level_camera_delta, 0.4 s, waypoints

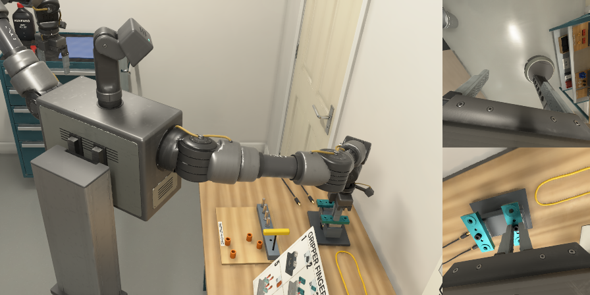R 479 1089 1180, 0 100 0, -1 0 -100, 12. L -576 756 1560, 0 100 0, 87 0 -48, 110. Base. Camera 1201, 4 57 82, 100 -6 0

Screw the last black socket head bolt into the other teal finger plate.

R500500500500500500540 L500500500 B500500500
